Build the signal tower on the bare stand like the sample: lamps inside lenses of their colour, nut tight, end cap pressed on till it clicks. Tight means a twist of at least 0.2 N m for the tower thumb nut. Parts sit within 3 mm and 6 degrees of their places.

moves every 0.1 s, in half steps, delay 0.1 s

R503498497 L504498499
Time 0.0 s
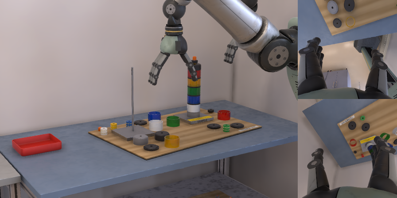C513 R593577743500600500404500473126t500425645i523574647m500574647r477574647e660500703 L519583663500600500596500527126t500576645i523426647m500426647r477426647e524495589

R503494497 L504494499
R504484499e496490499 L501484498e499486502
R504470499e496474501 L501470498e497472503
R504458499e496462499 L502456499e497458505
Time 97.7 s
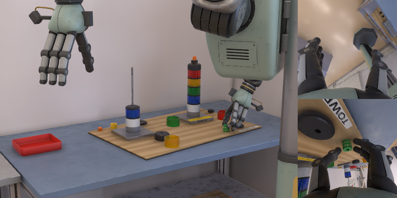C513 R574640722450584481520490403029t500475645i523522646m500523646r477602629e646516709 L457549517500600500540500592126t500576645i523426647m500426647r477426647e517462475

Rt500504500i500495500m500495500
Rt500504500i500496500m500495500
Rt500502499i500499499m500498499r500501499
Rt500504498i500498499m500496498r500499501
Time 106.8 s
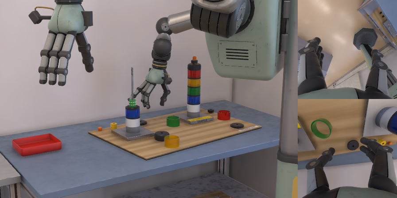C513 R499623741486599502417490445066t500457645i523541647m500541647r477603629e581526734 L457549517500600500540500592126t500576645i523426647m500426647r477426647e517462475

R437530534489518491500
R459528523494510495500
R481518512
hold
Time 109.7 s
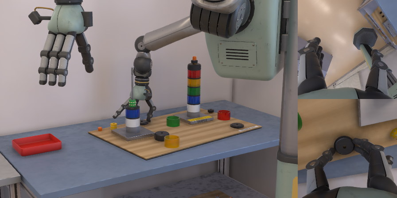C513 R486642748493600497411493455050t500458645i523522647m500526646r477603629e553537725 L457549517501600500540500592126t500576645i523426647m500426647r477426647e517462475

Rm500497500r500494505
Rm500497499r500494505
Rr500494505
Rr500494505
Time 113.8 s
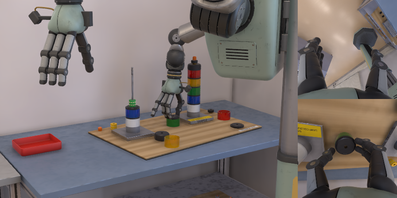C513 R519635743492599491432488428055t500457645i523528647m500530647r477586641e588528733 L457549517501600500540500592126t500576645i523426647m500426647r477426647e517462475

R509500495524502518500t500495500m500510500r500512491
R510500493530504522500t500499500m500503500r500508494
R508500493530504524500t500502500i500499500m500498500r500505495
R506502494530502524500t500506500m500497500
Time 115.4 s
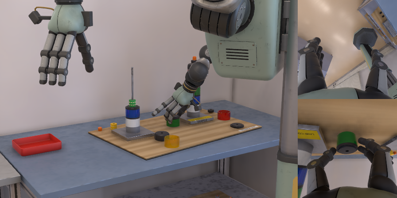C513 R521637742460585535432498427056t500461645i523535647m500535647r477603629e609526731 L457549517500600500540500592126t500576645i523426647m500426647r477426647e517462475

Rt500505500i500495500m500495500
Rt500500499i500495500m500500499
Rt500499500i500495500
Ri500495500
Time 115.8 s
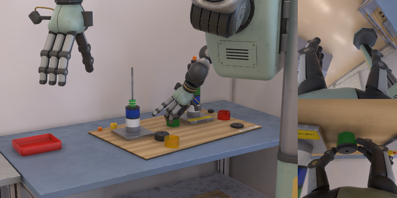C513 R521637742460585535432498427053t500463645i523530647m500534647r477603629e609526731 L457549517500600500540500592126t500576645i523426647m500426647r477426647e517462475

Ri500495500
Rt500503499i500499499m500498500r500499501
Rt500508499i500497499m500496500r500496504
Rt500512498i500494498m500493499r500494505
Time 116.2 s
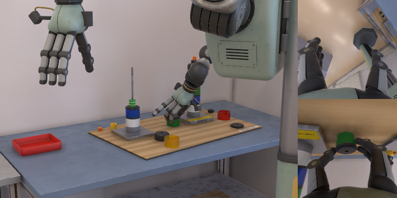C513 R521637742460585535432498427054t500462645i523527647m500533646r477602629e609526731 L457549517501600500540500592126t500576645i523426647m500426647r477426647e517462475

Ri500493498r500494505
Ri500492498m500492499r500494505
R499494498t500510498i500491498r500494505
R499470498r500493505
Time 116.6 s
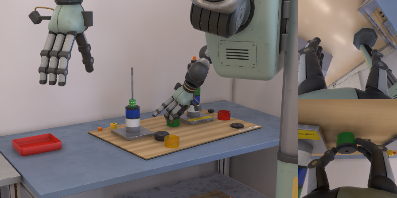C513 R521637742460585535432498427051t500464645i523527646m500533646r477596635e609526731 L457549517501600500540500592126t500576645i523426647m500426647r477426647e517462475

R497440497
R488416489500492500500
R480404481500484500500i500492498r500495503
R472400477500480500500r500494503
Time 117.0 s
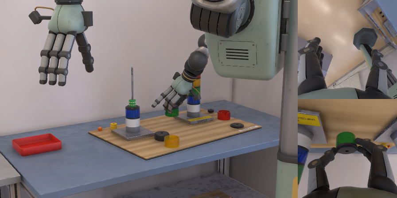C513 R519623740459585533435498424050t500464645i523527646m500533646r477589639e613522730 L457549517501600500540500592126t500576645i523426647m500426647r477426647e517462475

R468402476500478500500
R467404473500478500500r500495502
R464402471500478500500r500495502
R464404471500484500500r500495502
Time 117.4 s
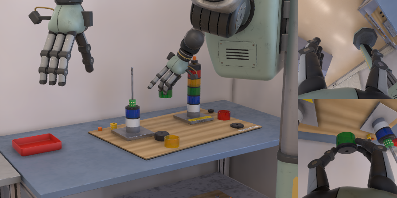C513 R512602735454585526448498415050t500464645i523527646m500533646r477582643e616518728 L457549517501600500540500592126t500576645i523426647m500426647r477426647e517462475

R462408470500492500500
R456408465
R450412461
R445420456499500498500e412490521 Le499500502
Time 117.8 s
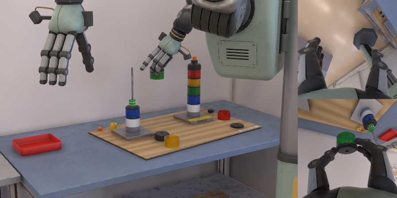C513 R503582728452584524453498412050t500464645i523527646m500533646r477579644e610517730 L457549517500600500540500592126t500576645i523426647m500426647r477426647e517462475

R439426452
R434436447
R430456442e388464503
R437488446e405458496
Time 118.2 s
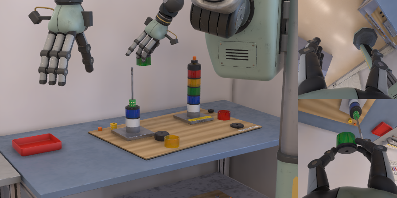C513 R490568717452585523453497412050t500464645i523527646m500533646r477578644e590515734 L457549517501600500540500592126t500576645i523426647m500426647r477426647e517462475

R452516460e433466493
R477538478e465488496
R496540493e494498500
R506528500e504500501
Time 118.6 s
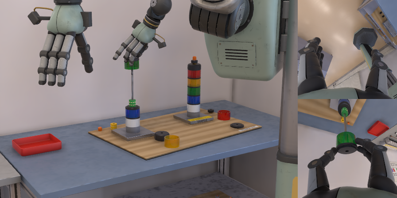C513 R481572710453585524452498412050t500464645i523527646m500533646r477578644e575508733 L457549517501600500540500592126t500576645i523426647m500426647r477426647e517462475

hold
hold
hold
hold
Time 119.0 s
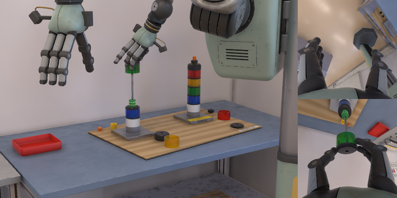C513 R481575710453585523453498412050t500464645i523527646m500533646r477578644e576508733 L457549517500600500540500592126t500576645i523426647m500426647r477426647e518462475

R499502498
R501506498
R501506498
R502506499
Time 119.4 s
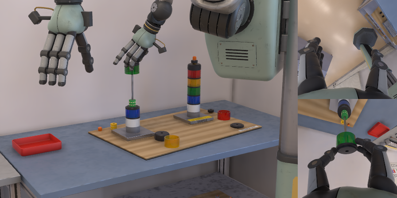C513 R481576710453585523453498412050t500464645i523527646m500533646r477578644e575508733 L457549517501600500540500592126t500576645i523426647m500426647r477426647e517462475

R502506499
R504504499
R504502499
R502504499
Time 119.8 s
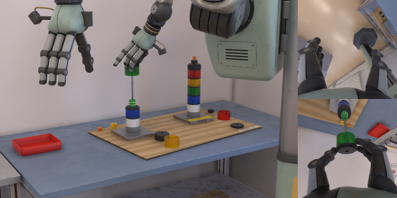C513 R481577710453585523453498412050t500464645i523527646m500533646r477578644e575509733 L457549517501600500540500592126t500576645i523426647m500426647r477426647e517462475

R502504499
R502502499
R502502499
R502504499
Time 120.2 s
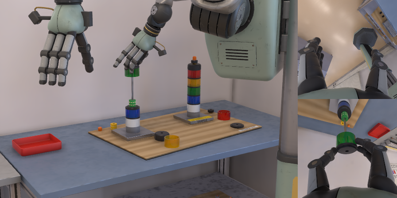C513 R481578710453585523453498412050t500464645i523527646m500533646r477578644e575509733 L457549517501600500540500592126t500576645i523426647m500426647r477426647e517462475

R502506499
R502508499
hold
hold
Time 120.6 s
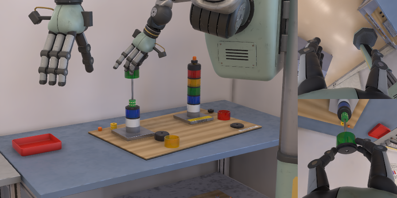C513 R481580710453585523453498412050t500464645i523527646m500533646r477578644e575510733 L457549517501600500540500592126t500576645i523426647m500426647r477426647e517462475

hold
R504518499498500501500
R504540501
R502558501498500499500
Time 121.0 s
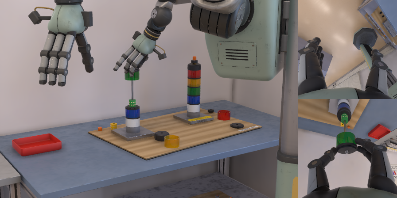C513 R481583710453585523453497412050t500464645i523527646m500532646r477578644e576511733 L457549517501600500540500592126t500576645i523426647m500426647r477426647e517462475

R502566499
R502570499
R502570499
R504562499
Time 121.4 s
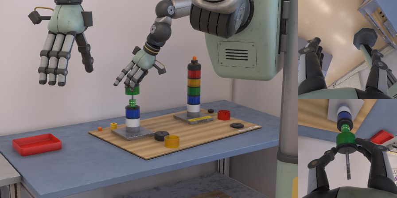C513 R481598710453586522453497412050t500464645i523527646m500532646r477578644e575516734 L457549517501600500540500592126t500576645i523426647m500426647r477426647e517462475

R504550499e496516501
R502536499e496510499
R502522499e498510501
R502510499e499504502
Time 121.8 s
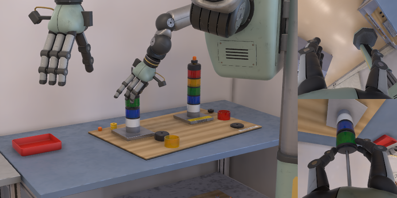C513 R481608710453586522453497412050t500464645i523527646m500532646r477578644e574521733 L457549517500600500540500592126t500576645i523426647m500426647r477426647e517461475

R502502499
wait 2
R502500499t500508499i500495499m500494499
Rt500503500i500498500m500498500
Rt500499500i500501500m500501500
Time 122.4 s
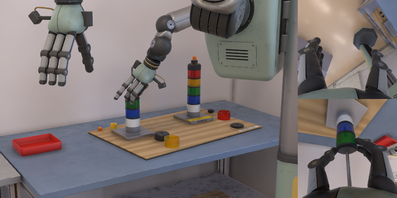C513 R481609710453586522453497412051t500464645i523527646m500533646r477578644e574521733 L457549517501600500540500592126t500576645i523426647m500426647r477426647e517462475

R502500499
Rt500499500i500501500m500501500
Rt500499500i500501500m500501500
R502500499t500497500i500503500m500503500
R505496496t500493500i500510500m500506500r500508496
R526480482t500491500i500513500m500507500r500513493
R542464460499502502500t500494500r500514492
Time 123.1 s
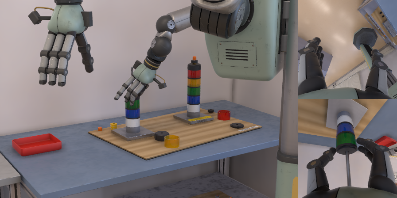C513 R482608710453586522453497412061t500459645i523534647m500538646r477582643e574521733 L457549517501600500540500592126t500576645i523426647m500426647r477426647e517462475

R524464434498514501500t500498500i500506500r500513492
R493474416500528500500t500502500i500497500m500498500r500514490e369480475
R460488416500534500500t500506500i500492500m500494500e327470453
R442502434500538500500t500510500i500489500m500490500e324458430
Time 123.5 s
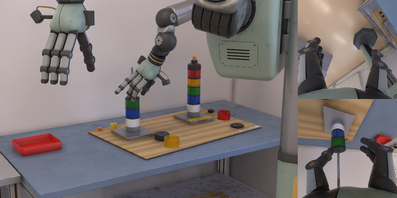C513 R484602695455585527442495419067t500456645i523540647m500540646r477599632e564518732 L458549517500600500540500592126t500576645i523426647m500426647r477426647e518462475

R435516459500538500500t500512500i500488500m500488500e351458422
R434524482501538502500t500512500i500495500m500490500e382464421
R439530504501538502500t500505500i500495500m500495500e406474426
R443532518499538502500t500505500m500497500e429494438
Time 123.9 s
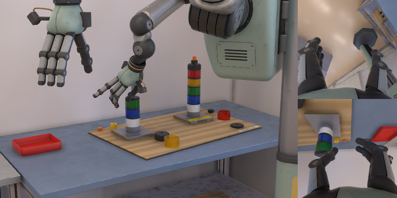C513 R470606688464585538421494439043t500467645i523529647m500529646r477603629e533510716 L456550517501600500540500592126t500576645i523426647m500426647r477426647e517462475

R444532528499538502500i500497500
R449536532499536502500t500506499i500495499m500496499r500498502
R453536537501536502500t500502500i500499500m500499500r500500499
R457534543501536502500
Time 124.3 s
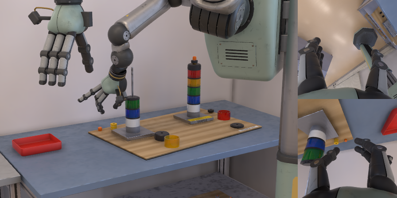C513 R458614694475585546407493463037t500471645i523525646m500526646r477602630e520513705 L457549517501600500540500592126t500576645i523426647m500426647r477426647e518462475

R463532551501536502500
R474530558501536504500r500504496
R493524565501536504500r500504496
R512518574501536504500r500504496
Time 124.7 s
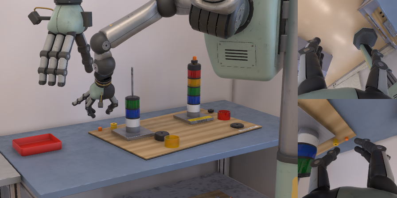C513 R450621706488585552401492490037t500471645i523526647m500526646r477599632e514521697 L457549517501600500540500592126t500576645i523426647m500426647r477426647e518462475

R533510576501536504500r500504496
R545506572501534502500r500504496e513510517
R541510561501528502500r500504496e513508515
R532516543501520502500e509510508
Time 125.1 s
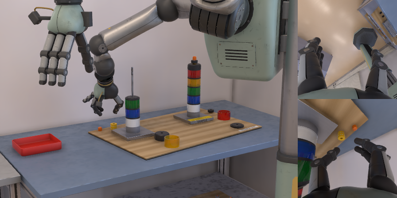C513 R457624721501584554402490517037t500471645i523526647m500526646r477599632e516525699 L457549517501600500540500592126t500576645i523426647m500426647r477426647e518462475

R520512523
hold
hold
hold
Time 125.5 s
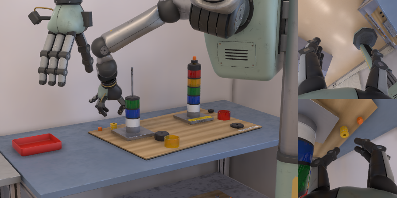C513 R460626726504584554403490523037t500471645i523526647m500526646r477599632e517526701 L457549517501600500540500592126t500576645i523426647m500426647r477426647e518462475

R504518499
R504540501t500502500i500498500m500499500r500504497
R504548501i500499500
R502546501t500504499i500497499m500498499r500502498
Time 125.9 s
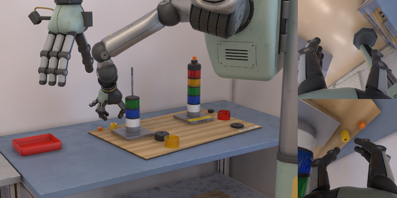C513 R461632726504584554403490522036t500472645i523525647m500526646r477600631e517529700 L457549517501600500540500592126t500576645i523426647m500426647r477426647e518462475

R502536501t500501500i500499500m500499500r500502498
R502526501t500504500i500496500m500496500r500501499
R502514501t500504500i500496500m500493500
Rt500505500i500495500m500496500
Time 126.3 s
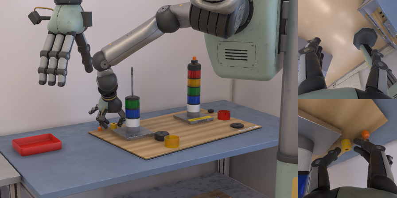C513 R460639726504584554403490522031t500475645i523523646m500523646r477602629e516535697 L457549517501600500540500592126t500576645i523426647m500426647r477426647e518462475

Rt500505500i500495500m500496500
Rt500505500i500496500m500496500
Rt500501500i500499500m500501500
Rt500502499i500499499m500498499r500499501
Rt500505498i500497499m500495499r500495504
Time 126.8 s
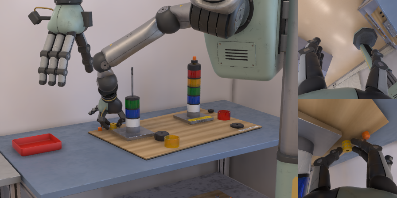C513 R460640726503584554403490522023t500479645i523517646m500520647r477602629e516536697 L457549517501600500540500592126t500576645i523426647m500426647r477426647e518462475

Rt500508497i500495498m500493498r500494505
Rr500494505
Rt500507498i500496499m500492498r500494505
Rr500494505
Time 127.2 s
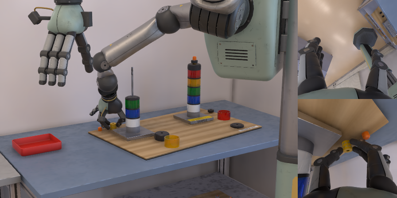C513 R460640726503584554403490522022t500481644i523514645m500520647r477597634e516536697 L457549517501600500540500592126t500576645i523426647m500426647r477426647e518462475

Rr500493505
R504498501m500490497r500493504
Rr500496503
R504498501r500495503
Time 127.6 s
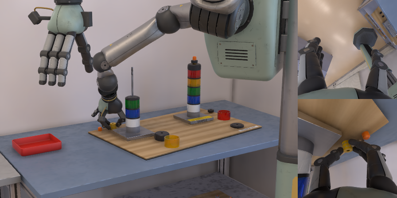C513 R460640726503584554403490522022t500481644i523512644m500521647r477589639e516535697 L457549517501600500540500592126t500576645i523426647m500426647r477426647e518462475

Rr500495503
Rr500498501
Rr500498501
R502484499
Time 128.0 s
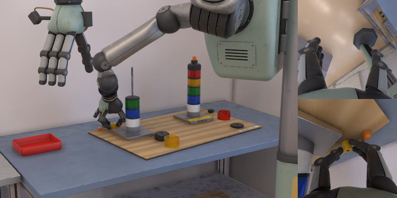C513 R461640726503584554403490522022t500481644i523511644m500520647r477585642e516535697 L457549517501600500540500592126t500576645i523426647m500426647r477426647e518462475

R498456494
R482444476500494500500r500498501
R461450449500484500500
R451462427500476500500e473472466
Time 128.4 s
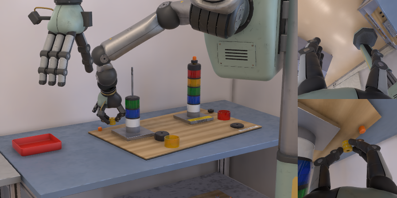C513 R459632724502584554403489521022t500481644i523511644m500520647r477584643e516531698 L457549517501600500540500592126t500576645i523426647m500426647r477426647e518462475

R448466418500470500500
R464456423500466500500r500498501
R487434437500464500500
R509418455500464500500
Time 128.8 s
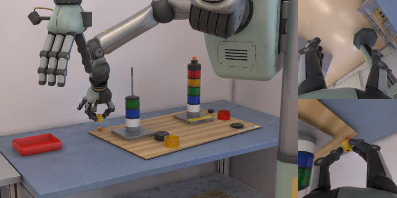C513 R448624707491584553401489499021t500481644i523511644m500520647r477583643e512525693 L456550516501600500540500592126t500576645i523426647m500426647r477426647e518462475

R521414466498464501500e526420536
R528414475498464501500e534410536
R532416480499464498500e540422536
R532416480499464498500e550436541
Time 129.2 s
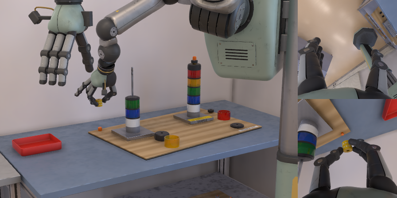C513 R451606699476584549405489472021t500481644i523511644m500520647r477581644e518508702 L457549517501600500540500592126t500576645i523426647m500426647r477426647e518462475

R530414481499464498500e554442540
R532416482499464498500e558448539
R533414486498464501500e564452537
R537414491498464501500
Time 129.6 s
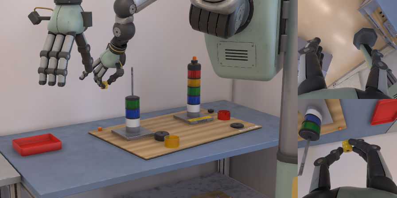C513 R457588694464584540416490447021t500481644i523511644m500520647r477581644e530494710 L457549517501600500540500592126t500576645i523426647m500426647r477426647e518462475

R546412499500464500500
R556426519499466498500
R565444543499466498500
R570468564500466500500
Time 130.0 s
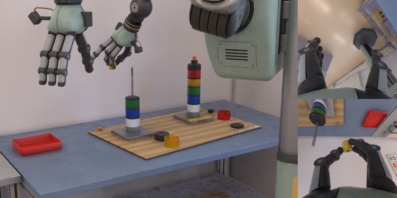C513 R466570694455584529433490426021t500481644i523511644m500520647r477581644e549487721 L457549517501600500540500592126t500576645i523426647m500426647r477426647e518462475

R569492575498470501500
R555512565498478501500
R534526542500488500500
R517524520502494499500
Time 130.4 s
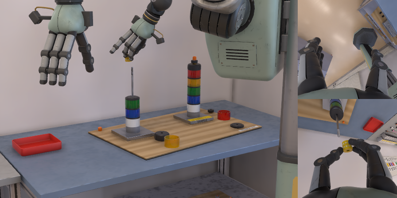C513 R480567708449584518451489414021t500481644i523511644m500520647r477581644e579497732 L457549517500600500540500592126t500576645i523426647m500426647r477426647e517462475

R506512506
hold
hold
Rm500489496r500499500
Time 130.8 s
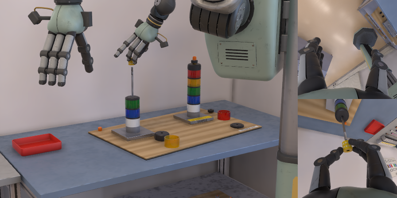C513 R482571710449584517453490412021t500481644i523511644m500520647r477581644e583500732 L457549517501600500540500592126t500576645i523426647m500426647r477426647e517462475

R504500499
R502506499
R502508499r500498501
R502508499
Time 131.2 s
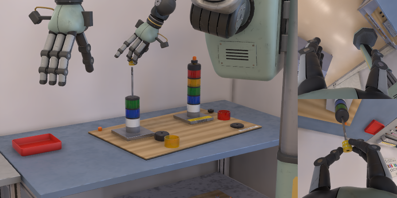C513 R482571710449584517453490412021t500481644i523511644m500520646r477580644e583500732 L457549517500600500540500592126t500576645i523426647m500426647r477426647e517462475

R502506499
R504504499
R504504499
R502504499
